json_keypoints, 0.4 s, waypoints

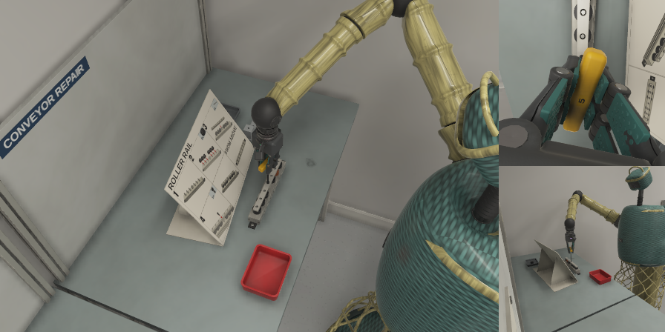R 627 -77 1021, 0 -4 -100, 100 -4 0, 16. Base. Camera 141 669 2128, 37 -50 -78, -82 -58 -2
{"arm": {"points": [626.8, -72.8, 1141.2, 608.6, -76.8, 1021.3, 644.6, -78.2, 1021.3]}, "base": [0.0, 0.0, 0.000]}

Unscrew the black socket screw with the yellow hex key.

{"arm": {"points": [623.4, -75.0, 1139.1, 619.1, -85.1, 1019.2, 633.1, -70.1, 1019.1]}}
